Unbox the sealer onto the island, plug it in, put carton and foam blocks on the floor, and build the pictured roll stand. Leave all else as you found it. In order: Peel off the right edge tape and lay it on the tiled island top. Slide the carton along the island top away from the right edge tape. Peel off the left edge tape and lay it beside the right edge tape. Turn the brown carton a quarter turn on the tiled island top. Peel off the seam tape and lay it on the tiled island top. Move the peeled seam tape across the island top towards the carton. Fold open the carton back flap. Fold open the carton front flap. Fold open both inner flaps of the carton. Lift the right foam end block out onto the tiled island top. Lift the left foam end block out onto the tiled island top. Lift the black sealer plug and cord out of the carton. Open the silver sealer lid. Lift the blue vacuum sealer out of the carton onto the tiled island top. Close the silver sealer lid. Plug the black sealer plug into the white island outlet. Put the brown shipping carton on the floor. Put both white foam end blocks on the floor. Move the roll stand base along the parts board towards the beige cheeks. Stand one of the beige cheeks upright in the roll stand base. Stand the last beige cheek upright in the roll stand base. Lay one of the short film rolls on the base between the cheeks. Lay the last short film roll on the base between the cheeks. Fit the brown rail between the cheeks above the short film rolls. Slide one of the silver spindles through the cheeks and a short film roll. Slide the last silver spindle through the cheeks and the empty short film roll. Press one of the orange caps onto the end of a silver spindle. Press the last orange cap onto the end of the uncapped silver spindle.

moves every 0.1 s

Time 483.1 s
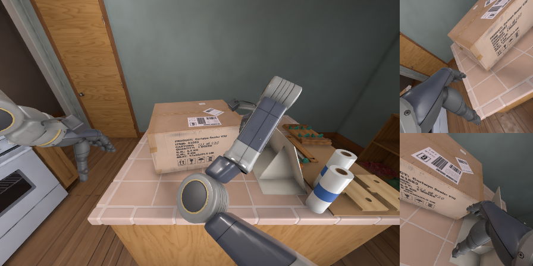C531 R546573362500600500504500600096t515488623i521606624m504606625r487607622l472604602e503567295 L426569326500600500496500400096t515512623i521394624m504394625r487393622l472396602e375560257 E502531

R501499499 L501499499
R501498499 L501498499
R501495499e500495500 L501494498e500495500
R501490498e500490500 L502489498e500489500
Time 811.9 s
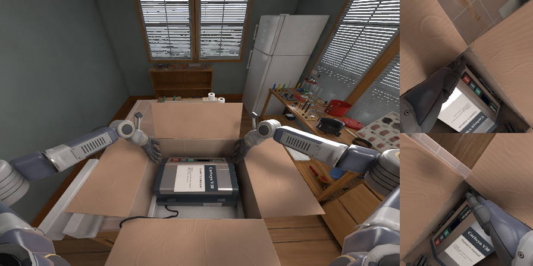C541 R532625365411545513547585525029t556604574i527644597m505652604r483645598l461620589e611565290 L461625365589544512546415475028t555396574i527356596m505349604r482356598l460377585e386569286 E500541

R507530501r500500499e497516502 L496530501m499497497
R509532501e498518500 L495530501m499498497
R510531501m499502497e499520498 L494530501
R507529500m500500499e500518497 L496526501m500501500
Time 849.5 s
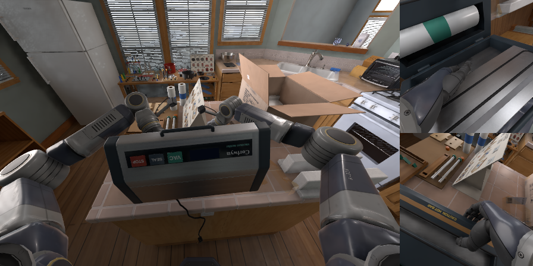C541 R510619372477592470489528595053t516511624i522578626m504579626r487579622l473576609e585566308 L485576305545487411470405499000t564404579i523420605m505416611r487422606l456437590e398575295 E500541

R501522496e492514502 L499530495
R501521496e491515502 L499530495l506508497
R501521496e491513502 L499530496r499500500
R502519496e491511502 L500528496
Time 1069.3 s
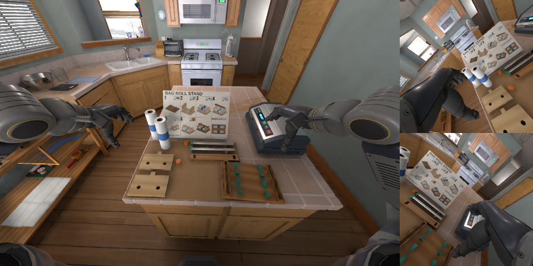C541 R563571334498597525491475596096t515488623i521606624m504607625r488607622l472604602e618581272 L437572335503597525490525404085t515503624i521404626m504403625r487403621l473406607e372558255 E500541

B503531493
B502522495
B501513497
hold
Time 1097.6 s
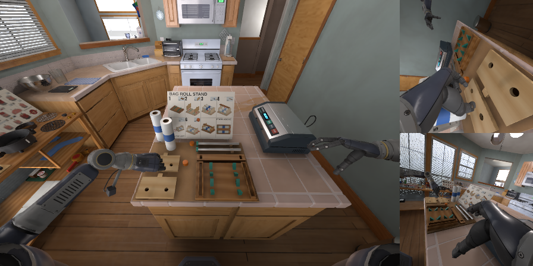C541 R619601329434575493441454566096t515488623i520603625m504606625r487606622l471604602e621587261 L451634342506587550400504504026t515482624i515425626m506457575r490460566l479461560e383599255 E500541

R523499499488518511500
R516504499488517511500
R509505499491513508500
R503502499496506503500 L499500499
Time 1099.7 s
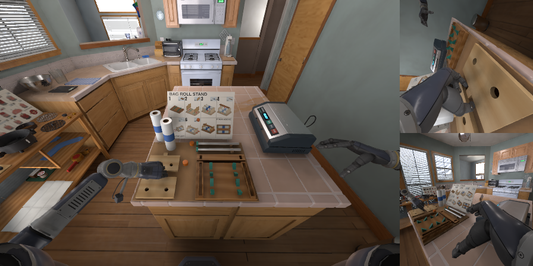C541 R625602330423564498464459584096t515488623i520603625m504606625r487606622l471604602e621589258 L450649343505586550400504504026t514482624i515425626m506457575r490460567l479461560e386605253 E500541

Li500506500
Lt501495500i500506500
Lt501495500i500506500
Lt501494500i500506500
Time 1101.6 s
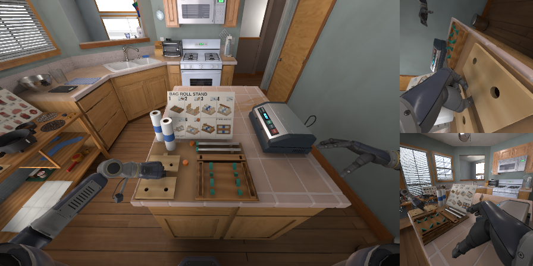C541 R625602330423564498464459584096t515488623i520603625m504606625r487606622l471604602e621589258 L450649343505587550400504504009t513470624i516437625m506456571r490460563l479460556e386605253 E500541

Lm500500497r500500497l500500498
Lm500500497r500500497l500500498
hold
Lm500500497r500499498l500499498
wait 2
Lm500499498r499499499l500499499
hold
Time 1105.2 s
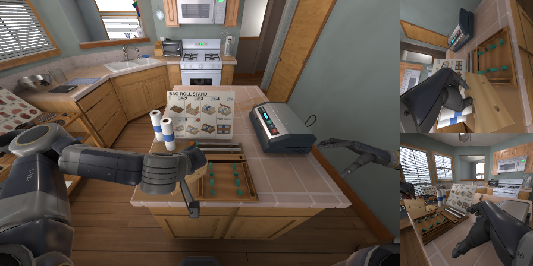C541 R625602329423564498464459584096t515488623i520603625m504606625r487606622l471604602e621589258 L491604322472588538420501441009t513469624i515436625m506455563r490457556l478459551e408560307 E500541

L549497510500477500500e586489535
L548497509500478500500e581494521
L547497508499479500500e574493510
L547498508499479501500e571487501
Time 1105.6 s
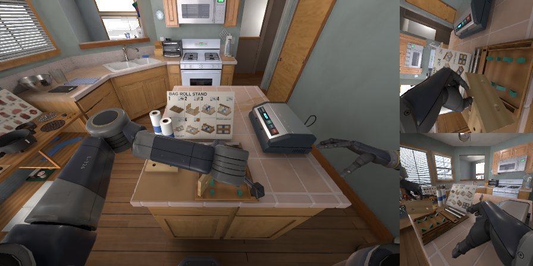C541 R624602329423564498464459584096t515488623i520603625m504606625r487606622l471604602e620589257 L513603326460588525445499416009t513469624i515436625m506455563r490457556l478459551e444556317 E500541

L547498509500478501500e568481493
L547497510500478500500e566484486
L546496510500479500500e561497482
L542498510500481500500e558504478
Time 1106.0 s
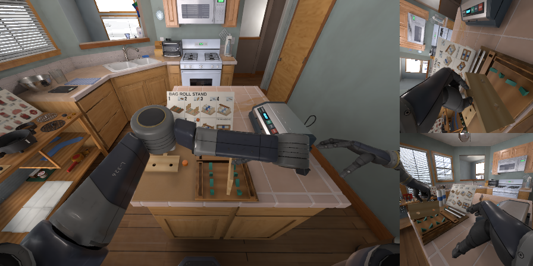C541 R624602329423564498464459584096t515488623i520603625m504606625r487606622l471604602e620589257 L536602331452588508480498402009t513469624i515436625m506455563r490457556l478459551e473551312 E500541

L538500509500484500500
L533501508500488500500
L526503505500493500500
L521504504
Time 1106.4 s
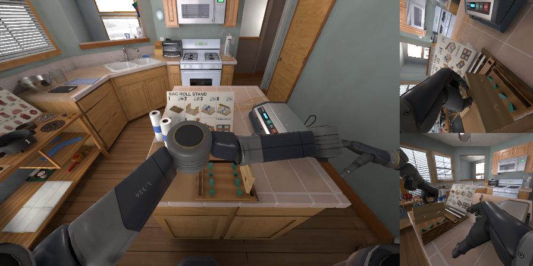C541 R624602329423564498464459584096t515488623i520603625m504606625r487606622l471604602e620589257 L550603334451587499496497400009t513469624i515436625m506455563r490457556l478459551e493554301 E500541

L519505505
L517507504501500500500
L513509502
L508511501t500484495i503517494
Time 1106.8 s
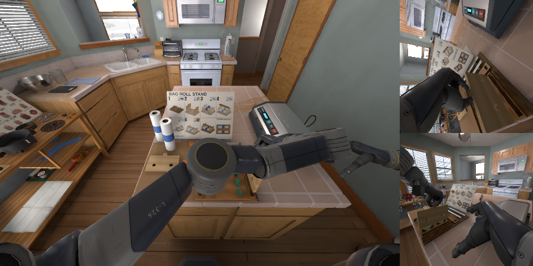C541 R624602329423564498464459584096t515488623i520603625m504606625r487606622l471604602e620589257 L558607336451587500496497400009t513469624i515436625m506455563r490457556l478459551e504558291 E500541

L502512500
L498510499
L498505499
L498500498
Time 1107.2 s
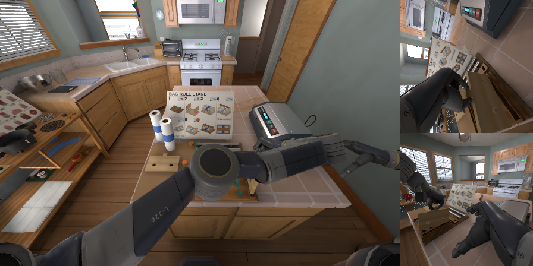C541 R624602329423564498464459584096t515488623i520603625m504606625r487606622l471604602e620589257 L558610336451587500496498400008t511469624i516436625m506455563r490457556l478459551e505560289 E500541

Lt504484495
L498499498
hold
hold
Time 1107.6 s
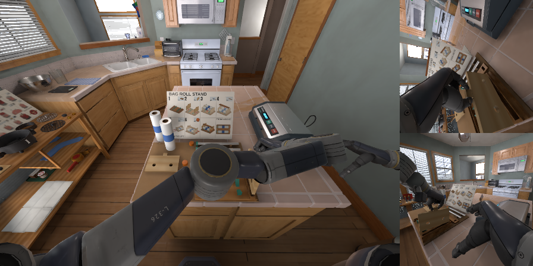C541 R624602329423564498464459584096t515488623i520603625m504606625r487606622l471604602e620589257 L558611336451587500496498400009t512470624i516436625m506455563r490457556l478459551e505560289 E500541

hold
hold
L497498498
L496498497
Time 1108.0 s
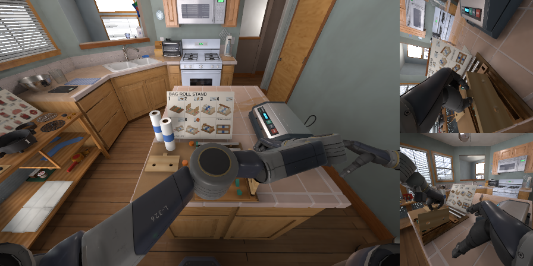C541 R624602329423564498464459584096t515488623i520603625m504606625r487606622l471604602e620589257 L558610336451587500496498400009t512470624i516436625m506455563r490457556l478459551e505560290 E500541

hold
hold
hold
hold
hold
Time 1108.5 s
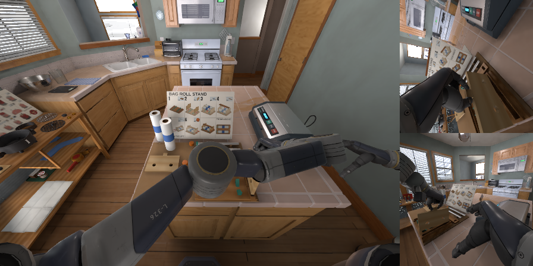C541 R624602329423564498464459584096t515488623i520603625m504606625r487606622l471604602e620589257 L558610336451587500496498400009t512470624i516436625m506455563r490457556l478459551e504560290 E500541

hold
hold
L498499499
L499502499500497500500
L499504499501495500500
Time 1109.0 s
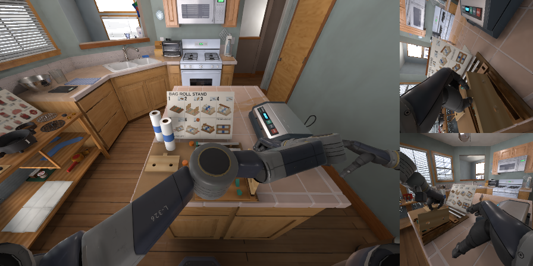C541 R624602329423564498464459584096t515488623i520603625m504606625r487606622l471604602e620589257 L558610336451587500497498400009t512470624i516436625m506455563r490457556l478459551e506561289 E500541

L498505499502494500500
L497505499503495500500
L496506498502497500500t504483495
L496506499
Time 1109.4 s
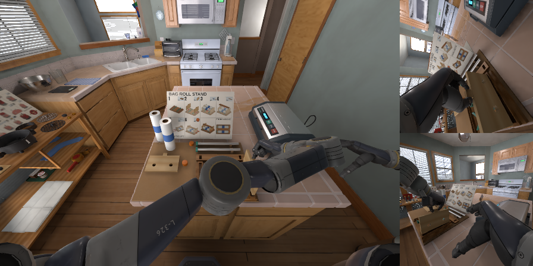C541 R624602330423564498464459584096t515488623i520603625m504606625r487606622l471604602e620589258 L558614337451587498505501400009t513470624i516436625m506455563r490457556l478459551e509563284 E500541

L497506499
L497505499501500500500
L498505498503500500500
L498504496504500500500
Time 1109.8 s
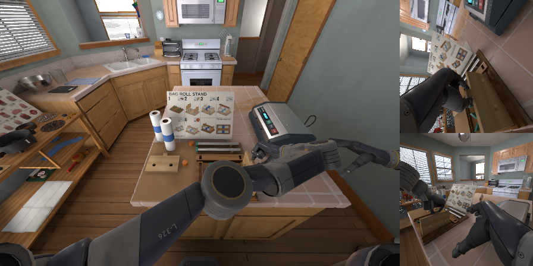C541 R624602330423564498464459584096t515488623i520603625m504606625r487606622l471604602e620589257 L558617337451587500505503400009t513470624i516437625m506455563r490457556l478459551e510565282 E500541

L497504495504500500500
L497505495504500500500
L497503495
hold
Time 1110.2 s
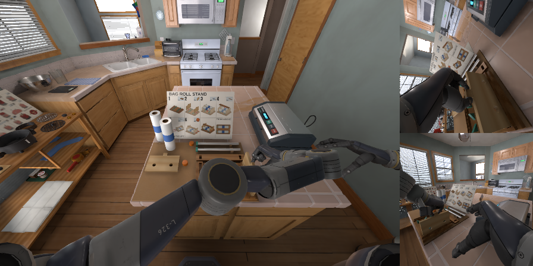C541 R624602330423564498464459584096t515488623i520603625m504606625r487606622l471604602e620589258 L558619336451587504505508400009t513470624i516437625m506455563r490457556l478459551e508566285 E500541

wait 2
Lt502491498i501508498
Lt501500500i500501500
Lt500502500i500499500
Lt500503500i500498500
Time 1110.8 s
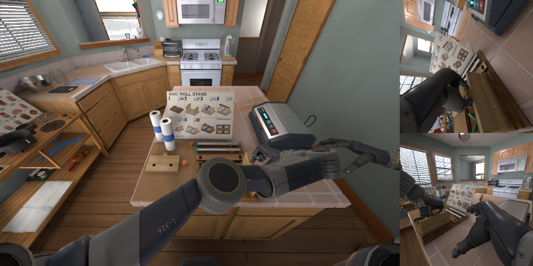C541 R624602330423564498464459584096t515488623i520603625m504606625r487606622l471604602e620589258 L558619335451587504505507400011t512472624i516435625m506455563r490457556l478459551e508566285 E500541

Lt500503500i500496500
Lt501509500i500491500m500501503r500501502l500501502
Lt502509500i499492500m500501506r500503503l501503503
Lt502506500m500500506r500502506l500502505
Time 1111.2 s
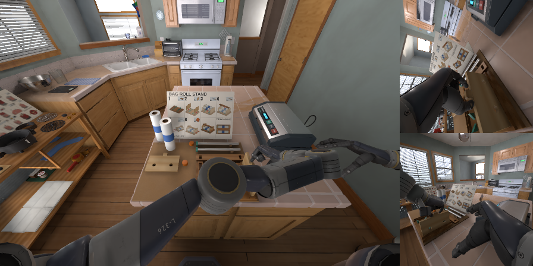C541 R624602330423564498464459584096t515488623i520603625m504606625r487606622l471604602e620589258 L558619335451587504505507400023t513480625i516427625m506456566r490459558l478460553e508566285 E500541

Li499498500m500500506r500501504
Lm500500505l500500502
Lm500500504r500500502l501500502
Lt501500500r500501503
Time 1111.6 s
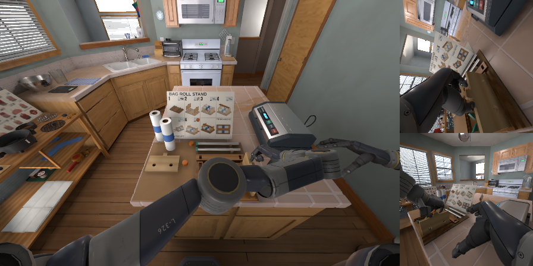C541 R624602330423564498464459584096t515488623i520603625m504606625r487606622l471604602e620589258 L558619335451587504505507400026t514482624i515425625m506456573r490460563l479461557e508566285 E500541

Lr500500502l501500502
Lr500500502l500500502
hold
Lr500500502e503507496
hold
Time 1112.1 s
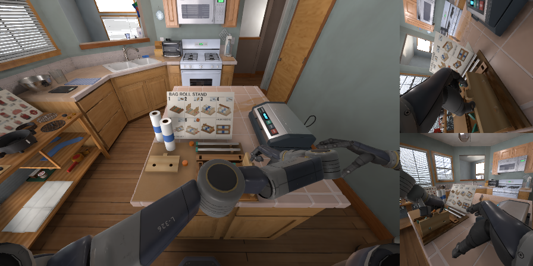C541 R624603330423564498464459584096t515488623i520603625m504606625r487606622l471604602e620590258 L558619335451587503506507400026t515482624i515425625m506456574r490460566l479461559e508568285 E500541

Le503509496
hold
Le503509496
hold
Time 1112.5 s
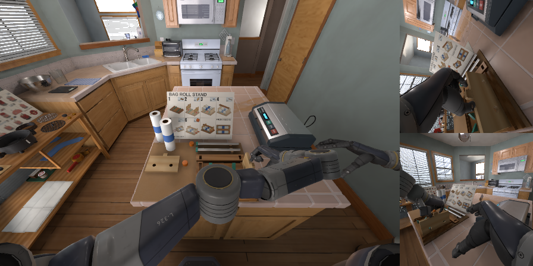C541 R624603330423564498464459584096t515488623i520603625m504606625r487606622l471604602e620589258 L558619335451587503506507400026t515481624i515425625m506456574r490460566l479461559e508571284 E500541

Le503508495
hold
Le504507494
hold
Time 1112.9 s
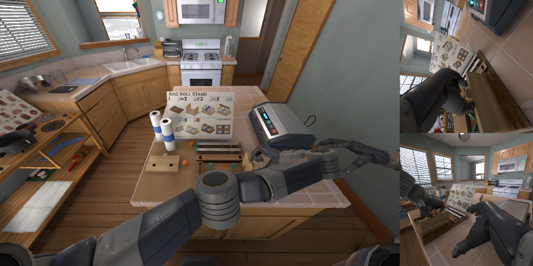C541 R624603330423564498464459584096t515488623i520603625m504606625r487606622l471604602e620589258 L558619335451587503505507400026t515481624i515425625m506456574r490460566l479461559e509574283 E500541

Le504506493
hold
Le505505492
hold
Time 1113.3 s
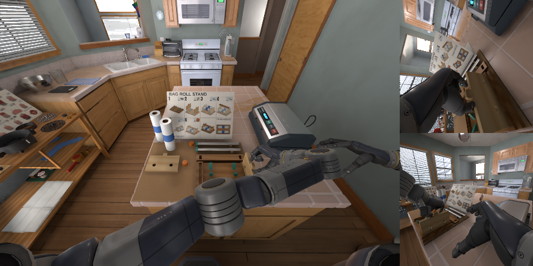C541 R624603330423564498464459584096t515488623i520603625m504606625r487606622l471604602e620589258 L558619335451587504505507400026t515481624i515425625m506456574r490460566l479461559e509577281 E500541

Le505503492
Le506503490
hold
Lt500501500e505500493
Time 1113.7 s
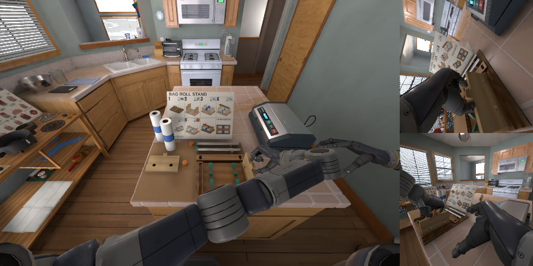C541 R624603330423564498464459584096t515488623i520603625m504606625r487606622l471604602e620589258 L558619335451587504505507400026t515481624i515425625m506456574r490460566l479461559e510579278 E500541

L497497499
L498491499e504496495
L497482499
L497475498
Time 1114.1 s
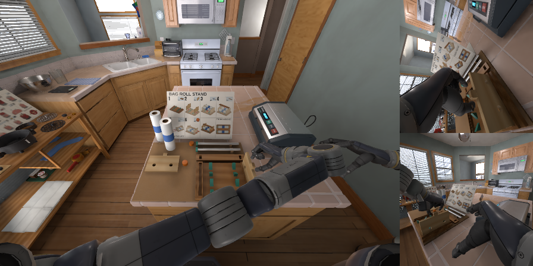C541 R624602330423564498464459584096t515488623i520603625m504606625r487606622l471604602e620589258 L558614335451587504505507400026t515482624i515425625m506456574r490460566l479461559e512579276 E500541

L494473500500501500500
L487481502500504500500
L480490503500507500500
L477493503500509501500
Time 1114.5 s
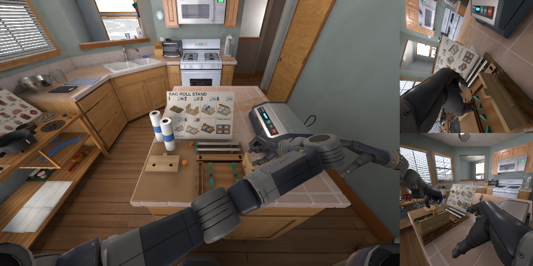C541 R624602330423564498464459584096t515488623i520603625m504606625r487606622l471604602e620589258 L554607337452587507499507400026t515482624i515425625m506456574r490460566l479461559e508586279 E500541

L474495504500511501500
L467499507500514500500
L460501509500517500500
L454503511500519501500
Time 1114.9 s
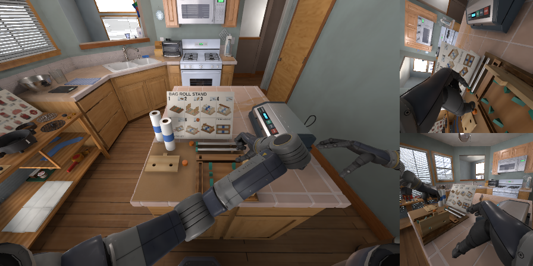C541 R624602330423564498464459584096t515488623i520603625m504606625r487606622l471604602e620589258 L540606341454587517478507403026t515482624i515425625m506456574r490460566l479461559e495603283 E500541

L451504512500521501500
L450506514500523501500
L450507514500523501500
L450509514500522500500
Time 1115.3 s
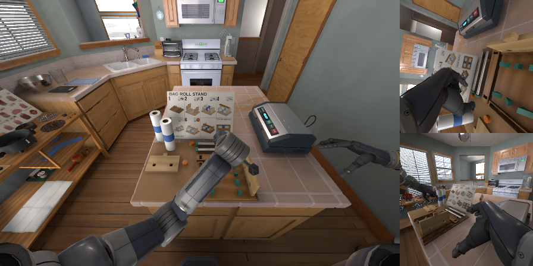C541 R624602329423564498464459584096t515488623i520603625m504606625r487606622l471604602e620589258 L519609348461587531446506416026t515482624i515425625m506456574r490460566l479461559e475619283 E500541

L451510515500522500500
L451512516500522501500
L451513516500522501500
L451515516500521501500
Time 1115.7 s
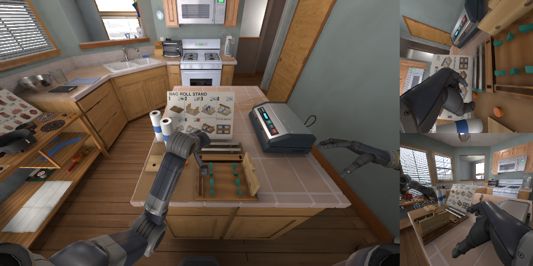C541 R624602329423564498464459584096t515488623i520603625m504606625r487606622l471604602e620589258 L495616357475586543419506442026t515482624i515425625m506456574r490460566l479461559e459627278 E500541

L452516516500521500500
L453516517500521500500
L453517517500520501500
L453518517500519501500
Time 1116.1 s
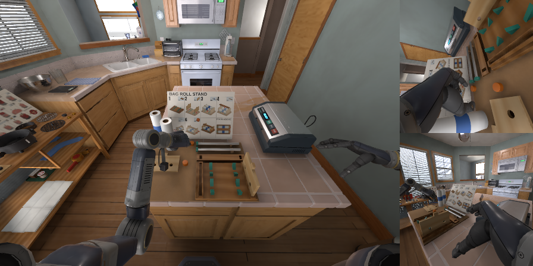C541 R625602329423564498464459584096t515488623i520603625m504606625r487606622l471604602e620589258 L475624365489586549405505469026t515482624i515425625m506456574r490460566l479461559e449629278 E500541

L454518517500519500500
L455518517500519500500
L456518516500518500500
L463515514500514500500
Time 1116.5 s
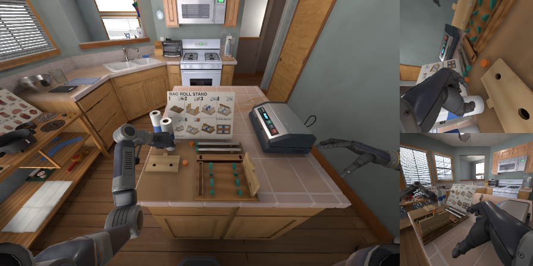C541 R625602329423564498464459584096t515488623i520603625m504606625r487606622l471604602e620589258 L456632373503587550400505496026t515482624i515425625m506456574r490460566l479461559e440625284 E500541

L472512510501510501500
L484506505501506501500
hold
hold
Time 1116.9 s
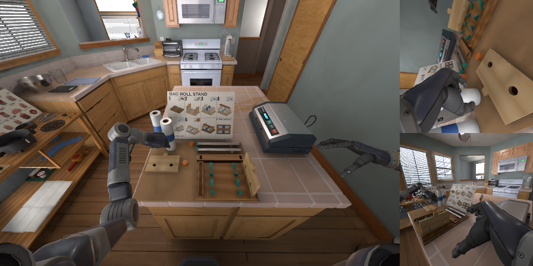C541 R625602329423564498464459584096t515488623i520603625m504606625r487606622l471604602e621589258 L450634375506586550400505504026t515482624i515425625m506456574r490460566l479461559e436621288 E500541

hold
hold
L499500499
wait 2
L500500499
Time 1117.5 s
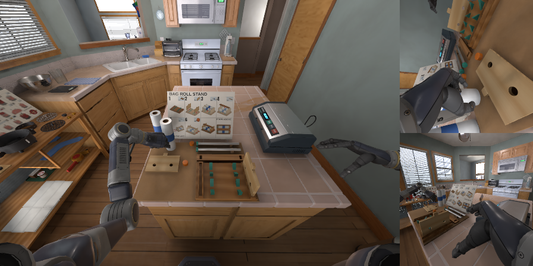C541 R625602329423564498464459584096t515488623i520603625m504606625r487606622l471604602e620589258 L450634375506586550400504504026t515482624i515425625m506456574r490460566l479461559e436622288 E500541

hold
L500500499
hold
hold
L499505499
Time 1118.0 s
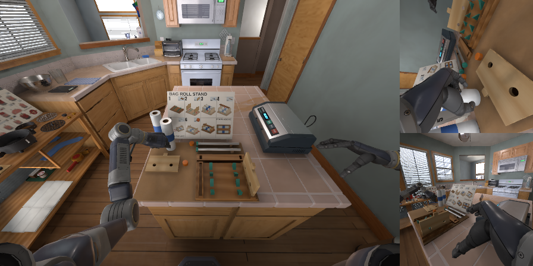C541 R625602329423564498464459584096t515488623i520603625m504606625r487606622l471604602e620589258 L451634375506586550400504504026t515482624i515425625m506456574r490460566l479461559e436622288 E500541

L499511499
L500518498
L500521498
L500520498
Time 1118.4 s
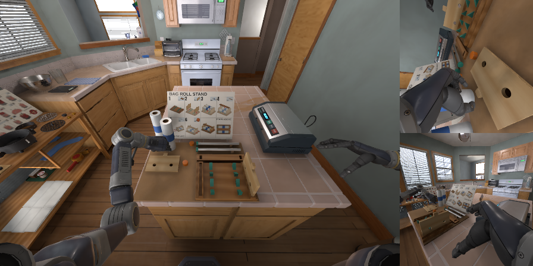C541 R625602329423564498464459584096t515488623i520603625m504606625r487606622l471604602e620589258 L451641375506586550400504504026t515482624i515425625m506456574r490460566l479461559e437624285 E500541

L499517498
L499514499
L499511499
hold
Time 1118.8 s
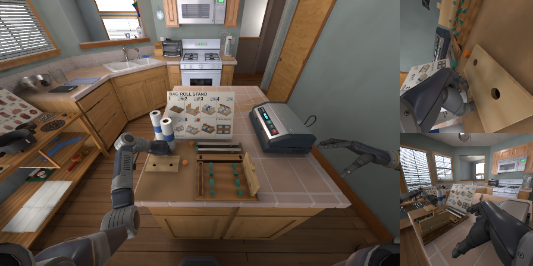C541 R625602329423564498464459584096t515488623i520603625m504606625r487606622l471604602e620589258 L451649375506586550400504504026t515482624i515425625m506456574r490460566l479461559e437625283 E500541

L499501499
Lt501500500
Lt501495500i500504500
hold
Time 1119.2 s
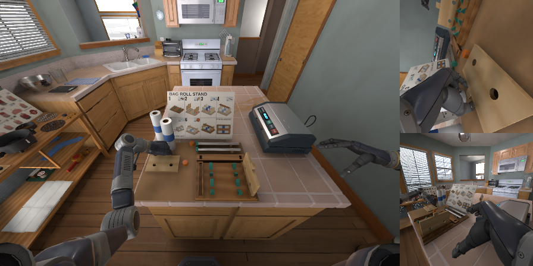C541 R625602329423564498464459584096t515488623i520603625m504606625r487606622l471604602e620589258 L451649375505586550400504504024t514481624i515427625m506456574r490460566l479461559e437625283 E500541

Li500504500
Lt501495500i500504500
Lt501495500i500504500
Lt501494500i500504500
